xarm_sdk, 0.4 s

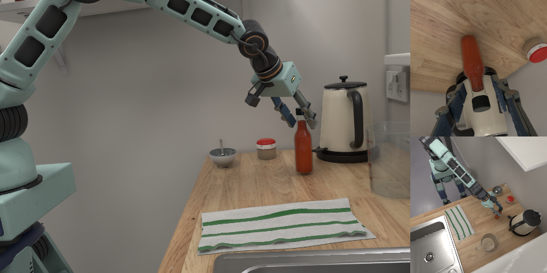R 698 272 1058, 41 50 -76, -76 65 1, 52. Camera 571 -672 1225, -14 97 -20, 99 12 -11
arm.set_servo_cartesian([697.6, 271.7, 1058.2, 179.2, 40.1, -130.7])
arm.set_gripper_position(321)

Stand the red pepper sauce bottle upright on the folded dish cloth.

arm.set_servo_cartesian([697.8, 271.7, 1058.6, 179.2, 40.2, -130.8])
arm.set_gripper_position(64)
